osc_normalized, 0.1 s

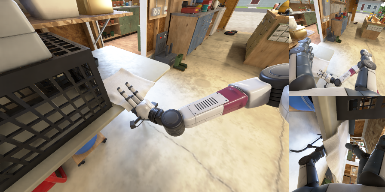R 657 25 758, 70 65 -31, 22 22 95, 46, tips 0 -33 145, 23 103 129, 0 31 146, -23 102 130. L 477 -59 1360, 89 -41 -21, -42 -91 0, 126, tips 0 76 145, 23 -74 147, 0 -74 147, -23 -74 147. Head -7 46. Camera 346 -10 1127, 69 -9 -72, -12 -99 0

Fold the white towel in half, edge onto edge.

[-0.008, -0.012, 0.000, 0.000, 0.000, 0.000, 0.28, 0.000, 0.000, 0.000, 0.000, 0.000, 0.000, 0.000, 0.000, 0.000, 0.000, 0.000, 0.000, 0.000, 0.000, 0.000, 0.000, 0.000, 0.000, -1.00, 0.000, 0.000, 0.000, 0.000, 0.000, 0.000, 0.000, 0.000, 0.000, 0.000, 0.000, 0.000, 0.000, 0.000]
